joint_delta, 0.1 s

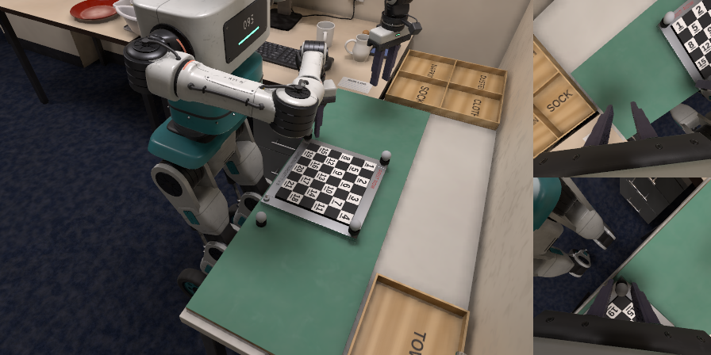R joints 84 -4 -98 103 -99 84 -18, 289 90 53, 2 0 -100, 81 58 2, 40. L joints 80 66 -74 110 -92 98 14, 424 326 147, 0 0 -100, -49 -87 0, 40. Torso joints 361. Base. Camera 586 -760 788, -32 62 -72, 89 45 -1

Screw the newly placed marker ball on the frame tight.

R501501499502501498467500 B500500500
